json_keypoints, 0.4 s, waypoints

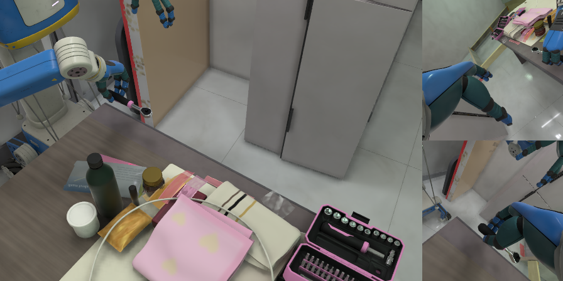R 529 -124 93, 0 0 -100, -5 100 0, 15, tips 16 31 124, 22 61 125, 5 61 126. L 503 79 219, 0 0 -100, -100 0 0, 96, tips 15 12 123, 21 -106 124, 4 -106 125. Base. Camera 1206 -658 837, -37 55 -75, 83 56 0
{"right": {"points": [529.1, -123.6, 213.5, 530.1, -141.3, 93.5, 528.2, -106.1, 93.5], "thumb": [15.7, 30.9, 123.8], "index": [21.7, 60.9, 124.8], "middle": [4.9, 61.4, 125.7]}, "left": {"points": [503.7, 78.8, 339.5, 445.5, 79.1, 219.6, 561.5, 79.1, 219.3], "thumb": [15.2, 12.0, 123.1], "index": [21.2, -105.7, 124.2], "middle": [4.1, -106.2, 125.3]}, "base": [0.0, 0.0, 0.000]}

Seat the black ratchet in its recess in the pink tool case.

{"right": {"points": [538.5, -119.9, 237.6, 539.3, -130.4, 117.6, 538.2, -109.9, 117.6], "thumb": [19.0, 61.4, 110.4], "index": [20.2, 42.1, 117.1], "middle": [5.0, 48.3, 119.6]}, "left": {"points": [503.8, 78.6, 339.1, 445.6, 78.8, 219.2, 561.6, 78.9, 219.0]}}
